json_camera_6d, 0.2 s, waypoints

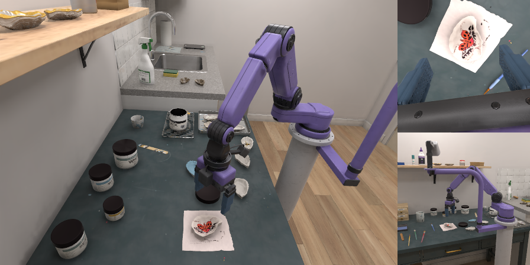R 37 181 625, -6 84 54, 67 43 -60, 94. Camera 618, 6 -84 -54
{"arm": {"position": [0.037, 0.181, 0.625], "rotation": [0.741, -0.325, 0.588, 0.669, 0.434, -0.603], "gripper": 0.094}}

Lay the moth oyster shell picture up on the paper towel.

{"done": true}
